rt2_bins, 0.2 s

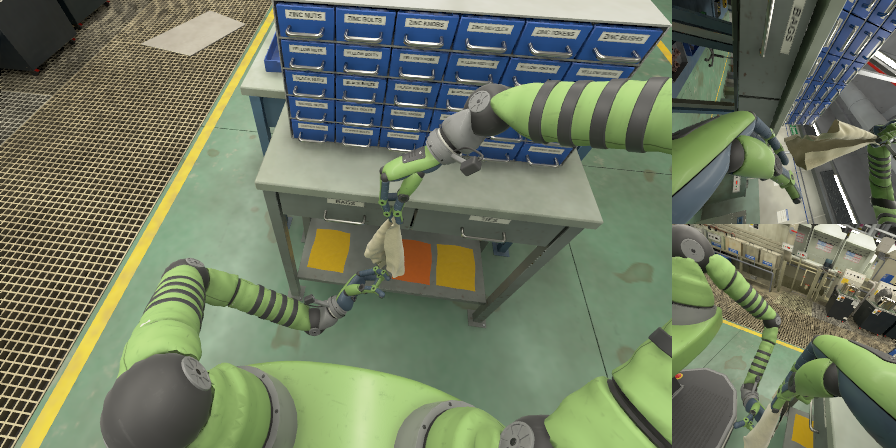R 450 -49 1013, -24 1 -97, 3 100 0, 0, tips 16 33 146, 14 46 146, 7 36 68. L 411 -53 766, -20 -69 70, -96 28 0, 19, tips 16 -17 147, 15 -66 144, 6 -36 77. Camera 44 11 1554, 56 9 -82, 15 -99 0

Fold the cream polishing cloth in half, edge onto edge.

0 128 128 128 128 128 128 254 128 128 128 128 128 128 128 128 128 133 127 136 127 128 129 215 128 128 128 128 128 128 128 128 128
